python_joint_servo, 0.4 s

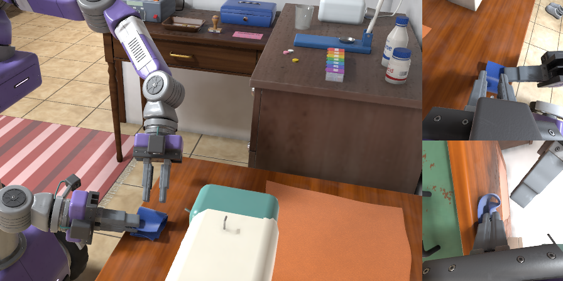R joints 82 111 65 101 -27 -12 -15, 568 -199 783, 92 33 -21, 20 7 98, 3. L joints 4 88 38 54 -25 34 -64, 601 -159 828, 14 -69 -71, -98 -20 0, 22. Torso joints 239. Camera 872 -837 1390, -20 84 -51, 97 25 3
right.servo_j([1.435, 1.929, 1.142, 1.755, -0.465, -0.208, -0.264])
right.gripper.move(0.003)
left.servo_j([0.068, 1.537, 0.667, 0.949, -0.437, 0.585, -1.122])
left.gripper.move(0.022)
torso.move(0.239)

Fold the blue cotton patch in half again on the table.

right.servo_j([1.409, 1.883, 1.113, 1.761, -0.428, -0.246, -0.253])
right.gripper.move(0.000)
left.servo_j([0.070, 1.552, 0.675, 0.940, -0.440, 0.597, -1.148])
